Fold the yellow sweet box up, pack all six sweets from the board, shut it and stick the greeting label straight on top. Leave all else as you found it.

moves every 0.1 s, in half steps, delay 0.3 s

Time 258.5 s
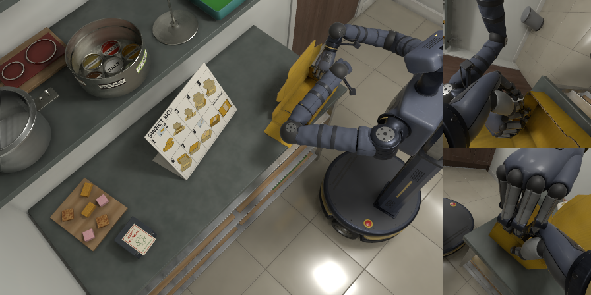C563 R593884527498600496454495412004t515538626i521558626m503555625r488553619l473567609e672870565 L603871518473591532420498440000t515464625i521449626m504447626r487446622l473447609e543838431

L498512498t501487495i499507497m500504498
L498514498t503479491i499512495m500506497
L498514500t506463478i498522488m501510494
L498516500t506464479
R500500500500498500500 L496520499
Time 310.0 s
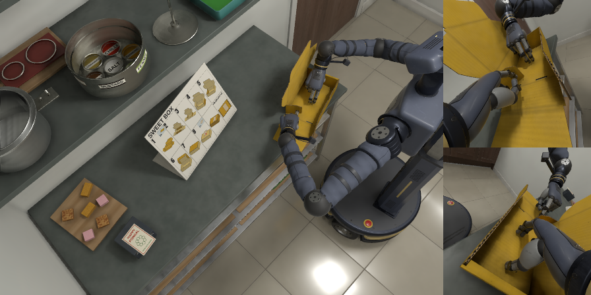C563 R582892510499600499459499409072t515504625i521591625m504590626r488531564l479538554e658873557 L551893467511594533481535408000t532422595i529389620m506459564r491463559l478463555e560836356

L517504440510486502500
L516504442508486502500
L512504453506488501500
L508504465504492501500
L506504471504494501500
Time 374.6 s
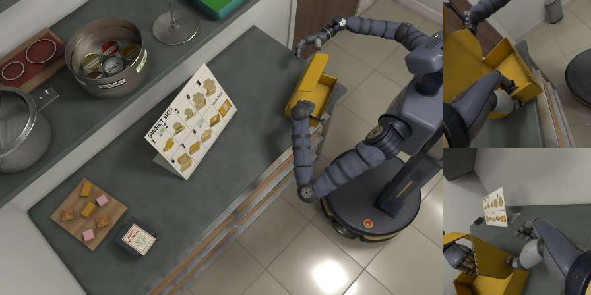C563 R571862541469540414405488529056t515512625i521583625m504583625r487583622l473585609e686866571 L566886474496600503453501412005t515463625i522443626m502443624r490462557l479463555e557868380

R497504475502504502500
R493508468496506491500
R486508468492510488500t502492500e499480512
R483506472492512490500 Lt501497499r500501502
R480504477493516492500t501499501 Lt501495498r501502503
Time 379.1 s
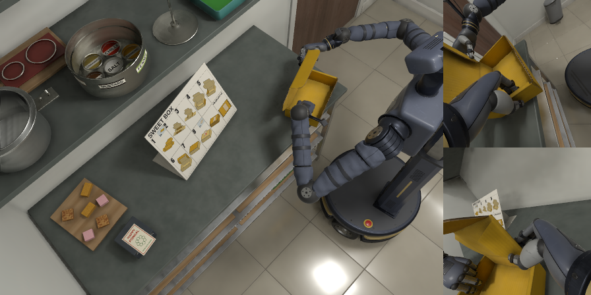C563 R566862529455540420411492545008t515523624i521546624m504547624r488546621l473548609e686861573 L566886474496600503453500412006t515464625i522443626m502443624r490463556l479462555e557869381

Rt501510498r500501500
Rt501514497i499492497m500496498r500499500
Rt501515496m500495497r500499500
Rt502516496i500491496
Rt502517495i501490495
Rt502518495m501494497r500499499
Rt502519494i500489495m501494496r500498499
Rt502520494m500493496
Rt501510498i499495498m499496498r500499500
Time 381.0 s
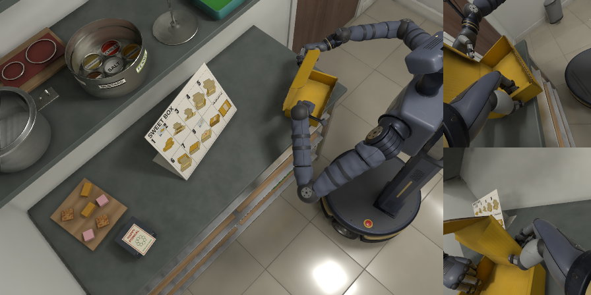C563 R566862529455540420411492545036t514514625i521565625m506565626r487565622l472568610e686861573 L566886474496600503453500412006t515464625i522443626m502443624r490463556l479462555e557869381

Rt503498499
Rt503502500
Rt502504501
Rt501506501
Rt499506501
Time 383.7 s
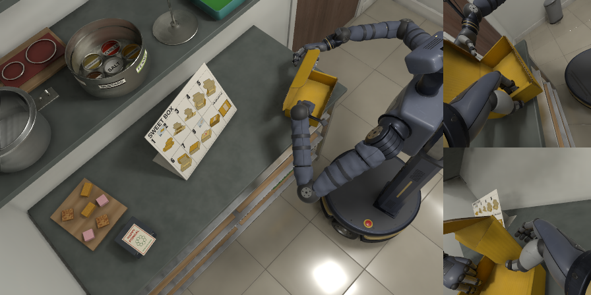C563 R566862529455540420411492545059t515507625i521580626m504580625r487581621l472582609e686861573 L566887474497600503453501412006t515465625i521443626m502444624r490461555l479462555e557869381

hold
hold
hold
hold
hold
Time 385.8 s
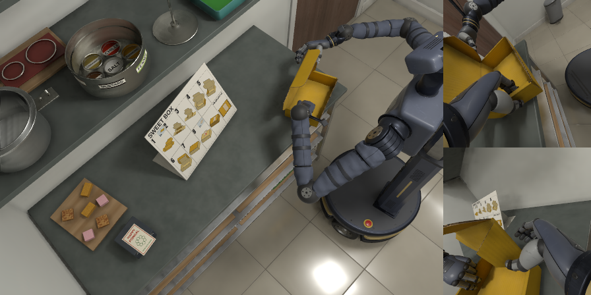C563 R570861534455540420411492545058t516507625i521580626m504580625r487581621l472582609e692860574 L566886474496600503453501412006t515463625i522443626m502443624r490460557l479463555e557869381

R524498521520482504500t500505500
R526500514525476505500t500506500
R529498510525474507500
R529498510525474507500e507490504
R526500512527476506500
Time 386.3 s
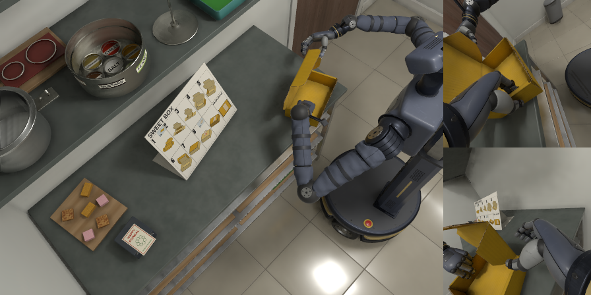C563 R578860543462547421408485535055t515510625i521580626m504580625r487581621l472582609e697859574 L566886474496600503453500412006t515463625i522443626m502443624r490460558l479463555e557869381

R526500512527476506500
R529500510525474505500
R527502508525474505500
R524502503527476506500
R522504494527476508500
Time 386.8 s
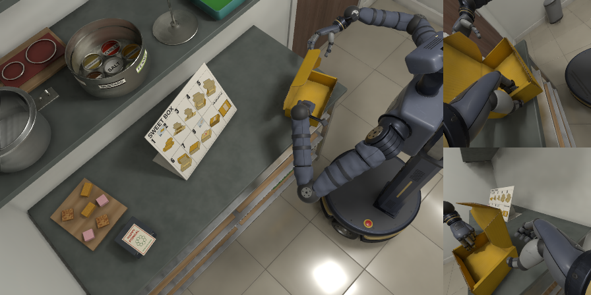C563 R588859545476564427404473508052t515513625i521580626m504580625r487581621l472582609e698857575 L566886474496600503453501412005t515463625i522443626m502443624r490460558l479463555e557869381

R518504483527474508500
R515506479525474505500
R515506477525476505500
R516506475525476505500
R515506477527476506500
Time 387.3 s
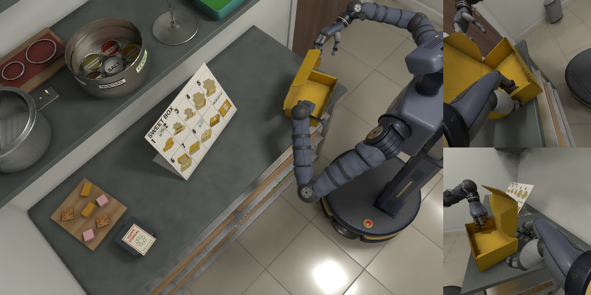C563 R595860544487580441408469478052t515513625i521580626m504580625r487581621l472582609e697855575 L566886474496600503453500412006t515463625i522443626m502443624r490460558l479463555e557869381

R515506477527474506500
R515506477525474505500
R515506477525476505500
R515506477525476505500
R513508476525474507500
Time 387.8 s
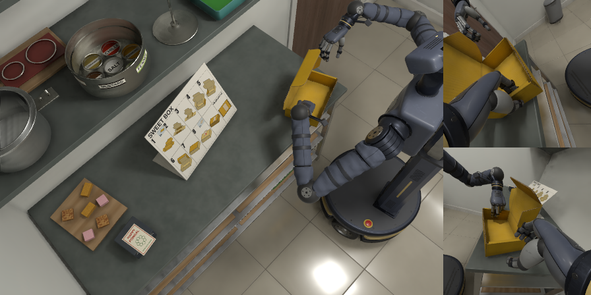C563 R601862538493592461418473451052t515513625i521580626m504580625r487581621l472582609e695853576 L566886474496600503453500412006t515463625i522443626m502443624r490460558l479463555e557869381

R509510475527474508500
R500514471527476506500
R485518464525476505500
R476522460525474505500
R473522462527474506500
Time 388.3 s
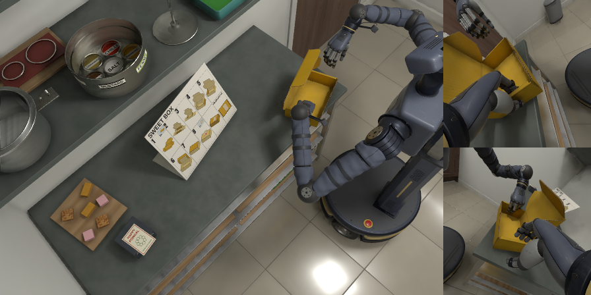C563 R605864531493599485435484426052t515513625i521580626m504580625r487581621l472582609e691852577 L566886474496600503453500412006t515463625i522443626m502443624r490460558l479463555e557869381

R476520466523478505500
R481516473517484506500e466494497
R489512485511490504500
R493506496
hold
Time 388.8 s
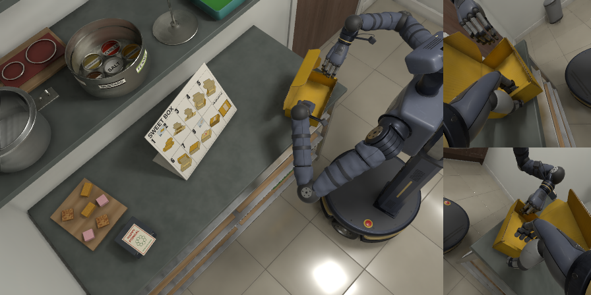C563 R600869522490599504451499413052t515513625i521580626m504580625r487581621l472582609e678852576 L566886474496600503453501412005t515463625i522443626m502443624r490460558l479463555e557869381

hold
R496502501
R496508501t500508500i500491500m500492501r500492500l500490500
R493518503t500511500i500488500m500489501r500488500l500488500
R489528506498500500500t500511500i500492500m500489500r500489500l500494500
R486538509t500509498i500495499m500497499l500496500
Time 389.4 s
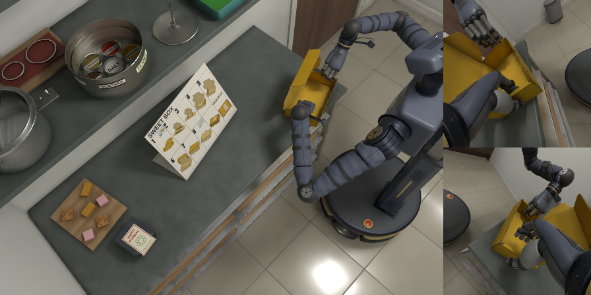C563 R599870521488599508454501411051t515514625i521580626m504580625r487580621l472582609e677851575 L566886474496600503453501412005t515463625i522443626m502443624r490460558l479463555e557869381

R486546509t500502500i500498500m500497500
R486550507t501508498i500494499m500497499
R488544508t501517495i500490497m500494498
R491536506t500499500i500501500m500499500
R493524505m500502501
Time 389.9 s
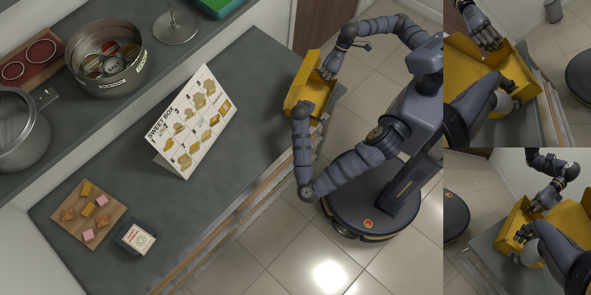C563 R597879523488599507454500411027t515527624i521568625m504569625r487568621l472570609e678856574 L566886474496600503453501412005t515463625i522443626m502443624r490460558l479463555e557869381

Rt499489503
R494502501t500495501
Rt500499500
R496502501
Rt500505500i500496500m500495500r500495500l501495500
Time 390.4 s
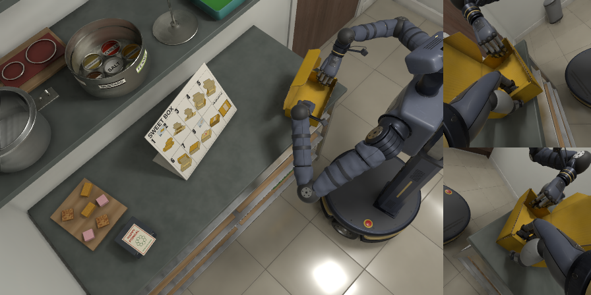C563 R596885523488599507454500411027t515526625i521567625m504568625r487568621l472570609e679858573 L566886474496600503453501412005t515463625i522443626m502443624r490460558l479463555e557869381

hold
Rt500504500i500496500m500495500r500495500l500495500
Rt500504500i500496500m500495500r500495500l500496500
Rt500504500i500496500m500495500r500495500l500496500
Rt500504500i500495500m500495500r500495500l500495500
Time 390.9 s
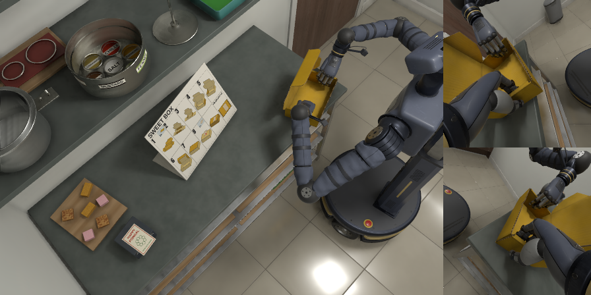C563 R596885523488599507454500411018t515530624i521564625m504563625r487563621l473565609e679858573 L566886474496600503453501412005t515463625i522443626m502443624r490460558l479463555e557869381

Rt500504500i500495500m500495500r500495500l500495500
Rt500505500i500495500m500495500r500495500l500495500
Rt500499500i500495500m500500499r501500500l500495500
Ri500494500r500501499l500495500
Rt501511496i500496498m501496498r500497499l500498500
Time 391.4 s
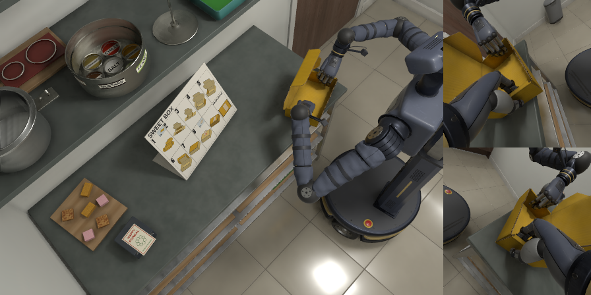C563 R596885523488599507454500411007t515534625i521556626m504556626r487556622l472557609e679858573 L566886474496600503453501412005t515463625i522443626m502443624r490460558l479463555e557869381

R497502503t502527490i499489495m501491498r500497499l501499500 Lt501497499r501504501
Rt505539481i499482491m501488496r501496498l501497499 Lt501495498r501505499
R497504503t505540479i499480490m500488494r501494498l501497499 L498526498t501492497r501506498
R496510501m500487493r501494498l501496499 L497516493t502486495
R496514501r501495498 L497506493t502481493r500504500
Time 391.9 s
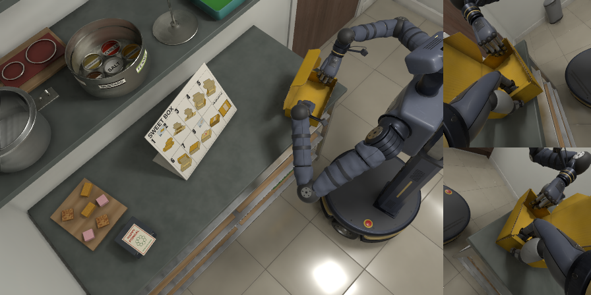C563 R596885523487599507454500411004t515537624i522555626m504555626r487556622l472556610e679858573 L566886475496600503453500412007t515466626i521444626m502444624r490461556l479463555e557869381

R496514501r501494498l502496499 L497500493t503476491r500504502
R498512502 L497498495
R500512502498502500500 L498498498
Lt500497500r499494502
L500502502t500497500r499494503
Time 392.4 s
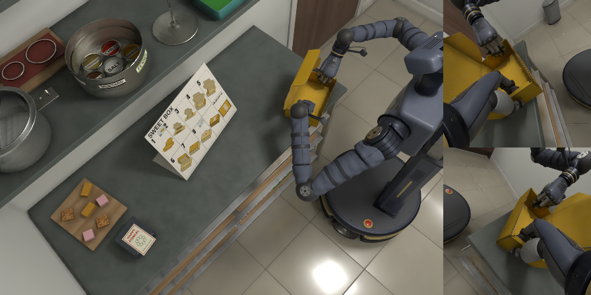C563 R596886523487599507455500411003t514536624i519554625m502555625r488555622l472555610e679859573 L566886474498600500453499412005t515462624i522442626m502442625r491466558l479463555e556868382

Lt500496500r499494503
L500502502t501515500i500491501m500492499r499495502
Lt506521500i499489501r499497500
Lt507522500i499489501m500492499r500501499
Lt500522498i500489500m500489501r501506497
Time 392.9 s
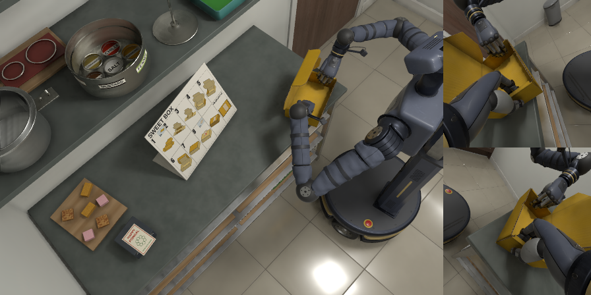C563 R596886523487599507455500411003t514536624i519554625m502555625r488555622l472555610e679859573 L566885474499600501453500412009t515465625i522440627m502441624r490459560l479462555e557869382

Lt496514499i500491500m500487502r501505498
Lt495507499i501490499m500487502r501506497
Lt497501500i501489499m500487500r500503498
Lt499499500
Lr499498500
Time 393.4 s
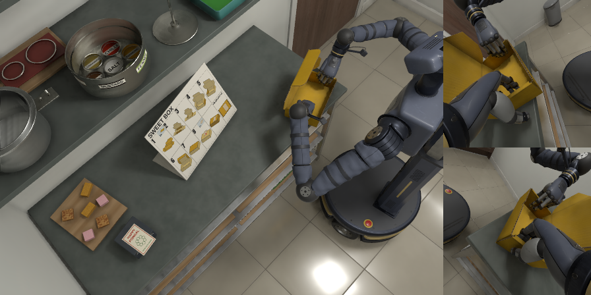C563 R596886523487599506455500411003t514536624i519554625m502555625r488555622l472555610e679859573 L566885474499600500453500412057t516494624i521422627m502422626r491464558l479463555e557869382

Li499498499m501498500r499497501
hold
Lm501500500r500499501
Lm501500500
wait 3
L498502502
L497504503
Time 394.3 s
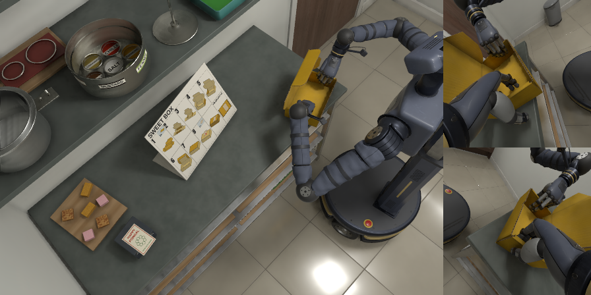C563 R596886523487599507455500411003t514536624i519554625m502555625r488555622l472555610e679859573 L566885474499600501453500412065t515493624i521414625m504413625r490463558l479462555e557869382

Lr499499501
L500502502
Ri501482491m503487493r500495498l501496499 L500496500
R500516502 L505470495
R500520502 L510442490
R500524502m500488494l502496499 L515426489
R500528502 L513430488
Ri503481491m499489495 L508458493
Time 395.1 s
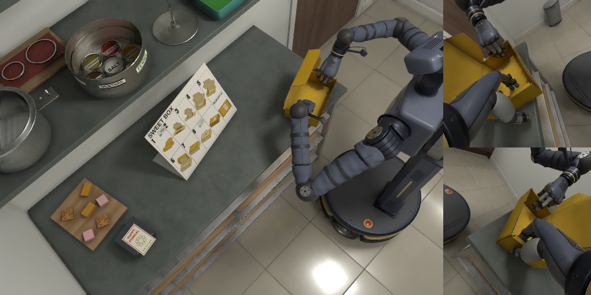C563 R596886523487599507455500411003t514536624i516554624m505554625r487555621l471554610e680859573 L567881473499600501453500412065t515493624i521414625m504413625r490462559l479462555e555866383

hold
hold
hold
hold
hold
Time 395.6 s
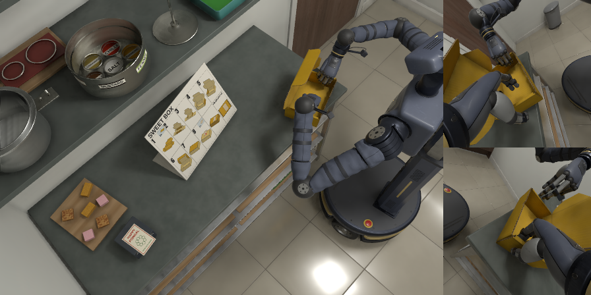C563 R596886523486599507455500411003t514536624i520554624m504554625r487555621l471554610e680859573 L570869471499600501453500412065t515493624i521414625m504413625r490462559l479462555e552863384

L495500503
L495500505
hold
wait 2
Li500499500
Lt500504501i500494501m500497501r500501502l500500501
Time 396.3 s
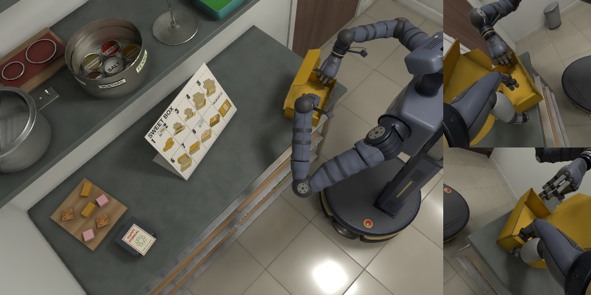C563 R596886523486599507455500411003t514536624i520554625m504554625r487555621l471554610e680859573 L570869471499600501453500412065t515493624i521413625m504413625r490462559l479462555e552863385

Lt500511500i500489500m500490501r500502526l502504513
Lt500514499i500484498m500485500r498473558l500494540
Lt500513498i500490499m500485499r495438557l495460551
Lt500509498m500490499r498437532l489433532
Lt500505499i500498500l493443506
Li500498499r501485498l499474494
Lr500490498l501491495
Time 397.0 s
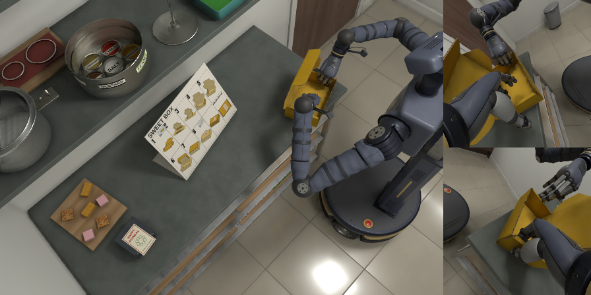C563 R596886523486599507455500411003t514536624i520554625m504554625r487555621l471554610e680859573 L570869471499600501453500412096t515510623i521396625m504395625r486411624l474426610e552863385

Lr500493499l500494497
Ll499495497
Ll499496498
hold
L493500496501498496500t500492501i500506500m500509500r500509500l500507503
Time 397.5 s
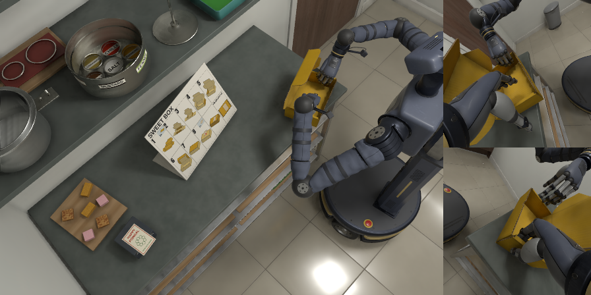C563 R596886523486599507455500411003t514536624i520554625m504554625r487555621l471554610e680859573 L570869471499600501453500412096t515513623i521398625m504394625r487393622l472398604e552863385

L486496487502492492500t500488501i500509500m500513500r500512500l500509505
L476490477503486484500t500486501i500510500m500512500r500511500
L471486465505480478500t500487500i500509499m500512500r500512500l501507503
L466484460507476475500t500495501i500501500m500503501r500507500l501507502
L464484456508474473500t500488500i500505500m500504500r500507500l500506502
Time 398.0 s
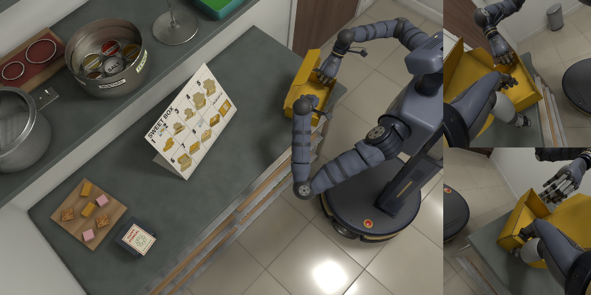C563 R596886523486599507455500411003t514536624i520554625m504554625r487555621l471554610e680859573 L568868468505600502458504409079t515501624i521407626m504406625r488404622l472405607e554862379

L462484459508474473500t500497500m500503500r500503500l500504500
L460486467507474475500m500505500r500505500l500503500
L460492477505474475500t500501500i500500499m500501500r500503500
L459496489505476475500t501484499i500507500m500504500
L458498497508476473500t500499500i500503500m500503500
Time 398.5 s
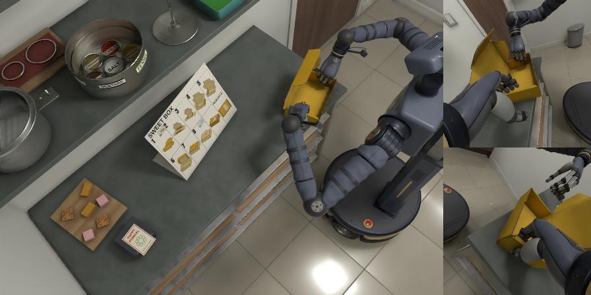C563 R596886523486599507455500411003t514536624i520554625m504554625r487555621l471554610e680859573 L559863458527595514483518403061t515490625i521414626m504414625r488415622l473414609e562856361

L457498499508474473500t500491499i500507500m500505499
L459498499505474475500t499507500i500498500m500501500
L459496501507476475500i500498500m500499500
L459496501507476475500
L461498500507474475500
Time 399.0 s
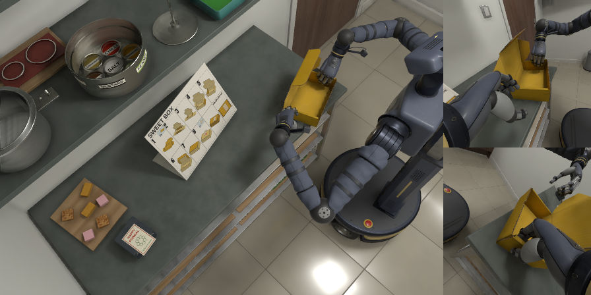C563 R596886523486599507455500411003t514536624i520554625m504554625r487555621l471554610e680859573 L549861456545584529515526404051t515485624i521419625m504418625r488416622l473415609e566857357

L461500502507474475500
L462500506508474473500
L462500514506476473500
L465502521505476475500
L466504525507474475500
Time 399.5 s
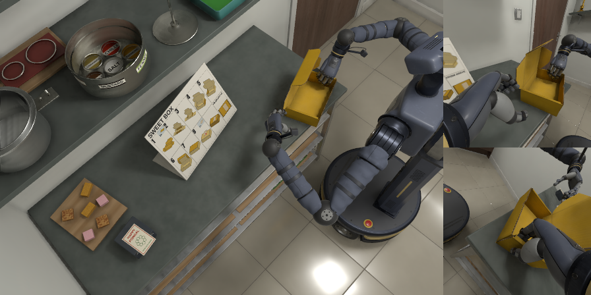C563 R596886523486599507455500411003t514536624i520554625m504554625r487555621l471554610e680859573 L540860457554571546540526412057t514489624i521417625m504417625r488416622l473415609e569860356

L468506526507474475500
L468506526507474475500
L466504527508474473500
L467504528508474473500
L467506528507474475500
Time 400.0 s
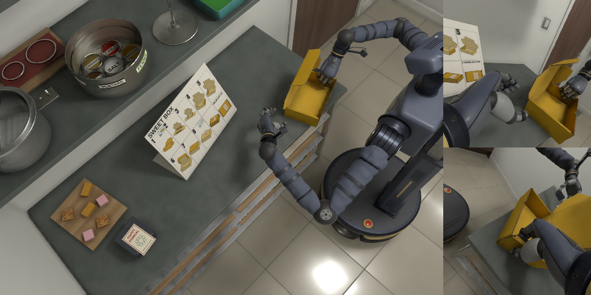C563 R596886523486599507455500411003t514536624i520554625m504554625r487555621l471554610e680859573 L532859463557554563564518426057t514489624i521417625m504417625r488416622l473415609e569863358

L476506538506480481500
L488506555
L503506564500496498500
L509506563
L514508550
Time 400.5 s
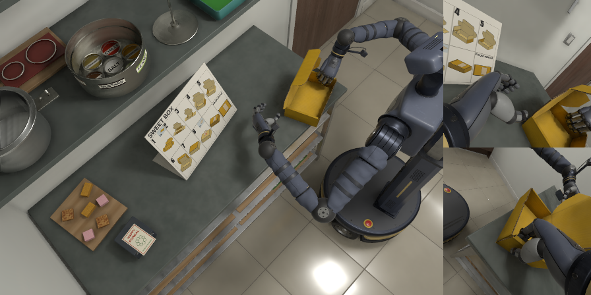C563 R596886523486599507455500411003t514536624i520554625m504554625r487555621l471554610e680859573 L525860473553539575579509440057t514489624i521417625m504417625r488416622l473415609e567866362

L513510535e491500512
L510508521
L504504509
hold
hold
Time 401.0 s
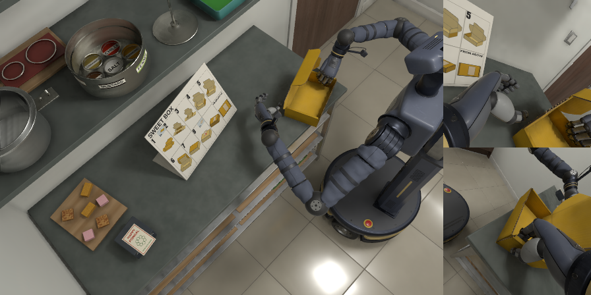C563 R596886523486599507455500411003t514536624i520554625m504554625r487555621l471554610e680859573 L529861484552539576580509440057t514489624i521417625m504417625r488416622l473415609e563867368

hold
L497502503
L500502502500502500500
L504504499500504500500
L511504494500504502500
L518502492501504504500
L522502490504504509500
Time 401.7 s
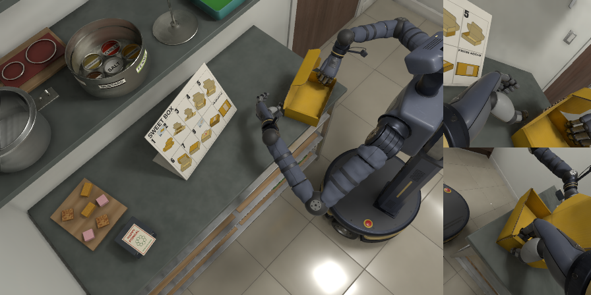C563 R596886523486599507455500411003t514536624i520554625m504554625r487555621l471554610e680859573 L530861484553539575579509439057t514489624i521417625m504417625r488416622l473415609e564867368

L524502491505502513500t501501500
L526502491507500514500
L528504494509498514500
L529506498507498514500t501504500
L531508500507498514500t501506500
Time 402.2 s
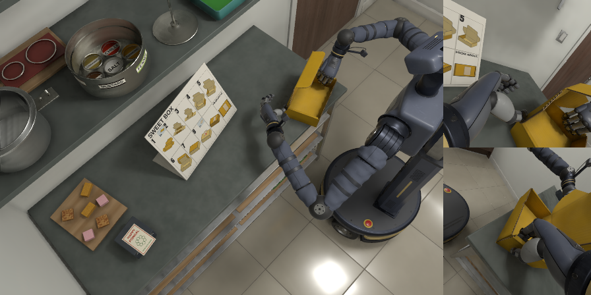C563 R596886523486599507455500411003t514536624i520554625m504554625r487555621l471554610e680859573 L536861481551541576577519438054t515486624i521417625m504417625r488416622l473415609e568867362

L528508504504498509500
L523508507502498500500t500509500
L513506507500498498500t500510500
hold
L501504504t500507500
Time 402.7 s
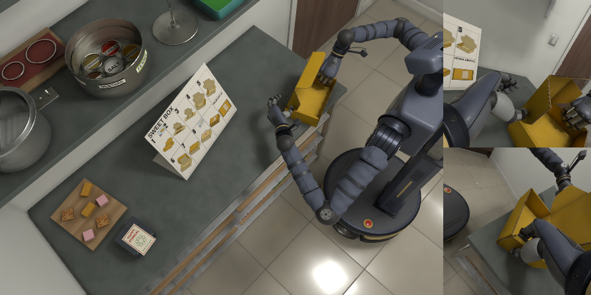C563 R596886523486599507455500411003t514536624i520554625m504554625r487555621l471554610e680859573 L543862480545541579576529442054t515486624i521417625m504417625r488416622l473415609e573868358

hold
hold
Lt501503501
L501504506497500495500
L504506509494500489500t502501501
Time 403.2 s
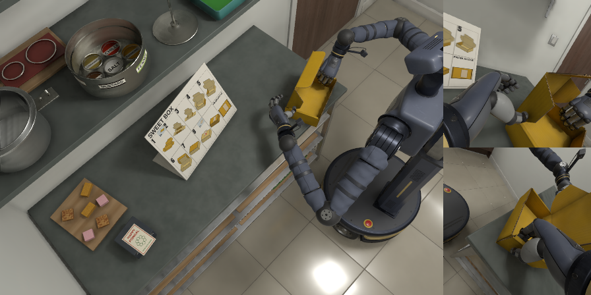C563 R596886523486599507455500411003t514536624i520554625m504554625r487554621l471554610e680859573 L544862481545541579576529442060t514492624i521417625m504417625r488416622l473415609e573868358

L507510514493498484500t502501500
L510510519492496482500t502501500
L513508525494492482500t501500500
R500526502 L512504529495490487500
L507502532498488491500t501499499
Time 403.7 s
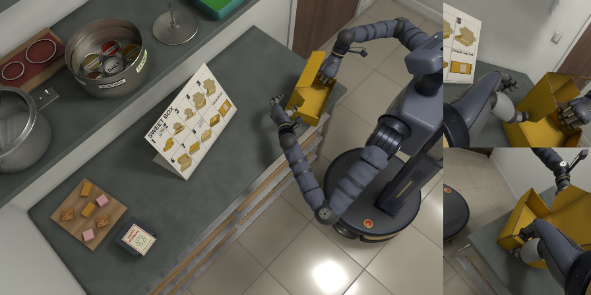C563 R596886523486599507455500411003t514536624i520553624m504554625r487554621l471554610e680859573 L546863483548540578579519442060t515492625i521417625m504417625r488416622l473415609e570865358

L501500533499484494500
L496500530497484493500e501540533
L493500525499488494500t500498500
L492502517499492496500
L494502509
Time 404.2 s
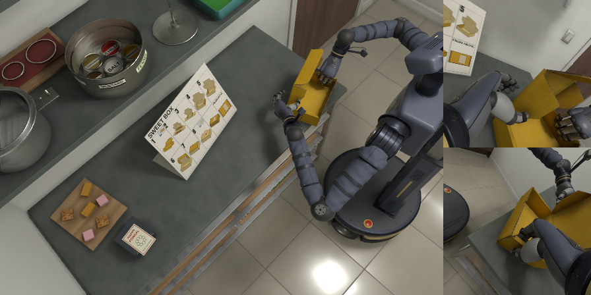C563 R596886523486599507455500411003t515536624i520553624m504554625r487554621l471553610e680859573 L548863490543538582586510451060t516492624i521417625m504417625r488416622l473415609e568869364

L495502505500498500500t500497501
hold
Lt500496500
Lt500496500
hold
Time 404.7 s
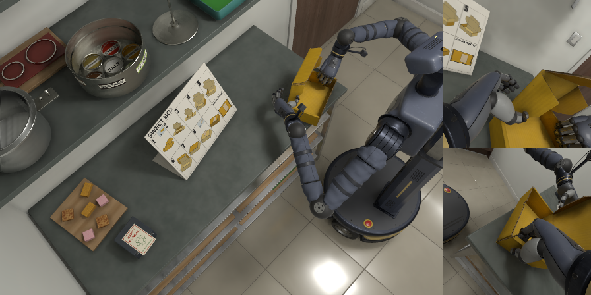C563 R596886523486599507455500411003t515536624i520553624m504554625r487554621l471553610e680859573 L547863492540538583588509454059t515491625i521417625m504417625r488416622l473415609e569872366

hold
L500502510t500499500i500505500m500505500r500505500l500505500
L503500515t500501500
Li500505500m500505500r500505500l500504500
Li500505500m500505500r500505500l500504500
Li500505500m500505500r500505500l500505500
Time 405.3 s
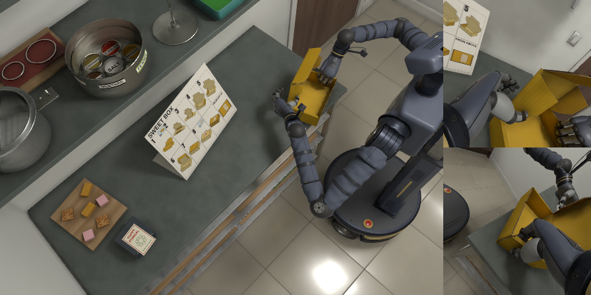C563 R596886523486599507455500411003t515536624i520553624m504554625r487554621l471553610e680859573 L547863493540537584588509454055t515489624i521420625m504419625r488419622l473418609e569873368

Li500505500m500505500r500505500
Li500505500m500505500r500505500l500505500
Li500505500m500505500r500505500l500505500
Li500505500m500505500r500505500l500505500
Li500505500m500505500r500505500l500505500
